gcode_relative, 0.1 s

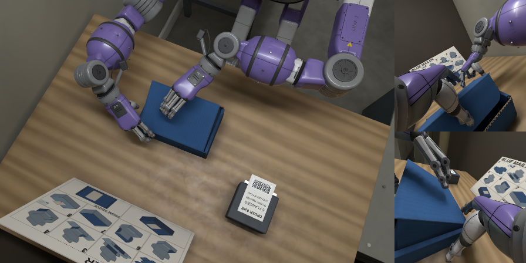R 627 -229 868, -17 22 -96, 67 74 5, 96, tips 15 -12 123, 23 100 126, 6 107 125, -10 40 66. L 546 -147 937, 30 -26 -92, -87 31 -37, 90, tips 15 6 125, 21 -100 126, 4 -99 126, -12 -100 122. Base. Camera 850 54 1792, -27 -12 -96, -38 92 -1

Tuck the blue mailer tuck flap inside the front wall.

T1 G91 G1 X0.0 Y0.0 Z0.0 A0.0 B0.0 C0.0 S95.5
T2 G91 G1 X0.5 Y0.0 Z-1.7 A0.0 B0.0 C0.0 S74.4
T2 M100 (thumb) -0.1 -0.2 -1.5
